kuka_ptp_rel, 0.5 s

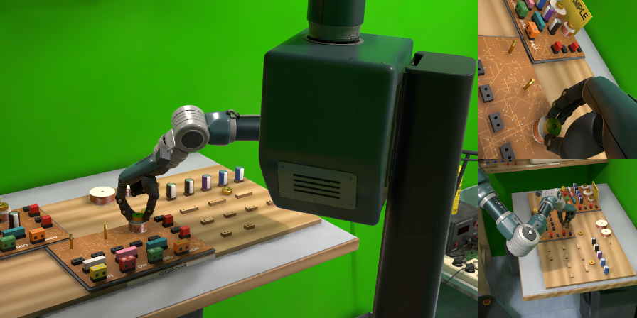R joints 7 56 -23 115 35 -60 32, 482 -262 59, 0 0 -100, 99 10 0, 18, tips 14 30 124, 23 63 125, 6 62 126, -10 42 56, -22 41 51. Torso joints 786. Base. Camera -150 931 705, 31 -88 -36, -94 -35 4

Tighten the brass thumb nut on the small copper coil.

PTP_REL {A1 5.95, A2 -21.63, A3 -0.33, A4 -2.45, A5 -31.63, A6 -37.98, A7 37.10}
GRIP(3.4)
